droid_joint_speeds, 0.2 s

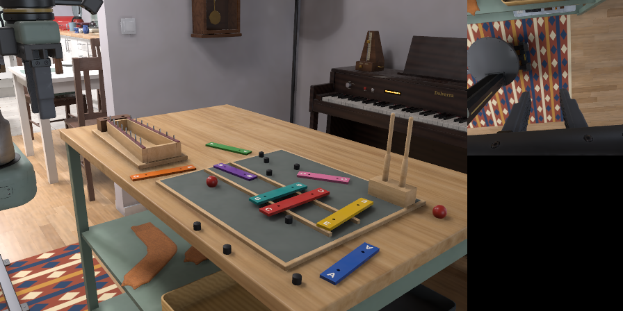R joints 66 9 -18 105 3 66 -85, 100 -432 1051, 0 0 -100, 0 -100 0, 38. Torso joints 463. Base. Camera -37 -1090 1186, 56 76 -32, 81 -59 0

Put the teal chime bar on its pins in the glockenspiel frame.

[0.00, -0.01, 0.00, 0.01, 0.00, 0.00, 0.00, 0.66, 0.000, 0.000, -0.063, 0.00]
